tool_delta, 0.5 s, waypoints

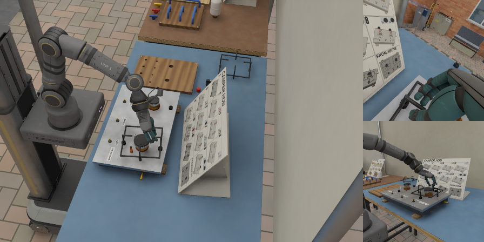R -69 1130 897, 34 94 -2, -4 0 -100, 15, tips 13 26 104, 20 53 106, 6 53 105. Base. Camera 1229, 2 76 65, 100 -3 0

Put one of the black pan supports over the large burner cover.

R500500500500500500485t500506500i500494499m500491500
